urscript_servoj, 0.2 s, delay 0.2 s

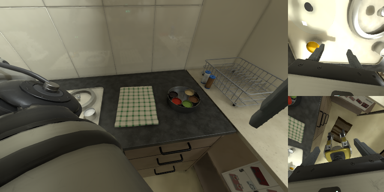R joints 120 25 -76 114 126 -101 96, 276 -49 1238, 0 0 -100, 0 -100 0, 110. L joints 44 130 -111 82 141 -47 -30, -34 677 966, 1 -1 -100, 72 -69 1, 72. Torso joints 486. Base. Head 46 43. Camera 98 60 1364, 51 52 -68, 72 -70 0
servoj([2.0858, 0.4337, -1.3310, 1.9907, 2.1959, -1.7614, 1.6775]) # right
rq_move(0) # right
servoj([0.7695, 2.2710, -1.9304, 1.4333, 2.4689, -0.8153, -0.5184]) # left
rq_move(88) # left
set_torso([0.486])
set_base([0.000, 0.000, 0.0000])
set_head([0.7997, 0.7519])

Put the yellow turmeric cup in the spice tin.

servoj([2.0865, 0.4331, -1.3307, 1.9897, 2.1964, -1.7624, 1.6774]) # right
servoj([1.0089, 2.2867, -2.0954, 1.1616, 2.4481, -0.9657, -0.4758]) # left
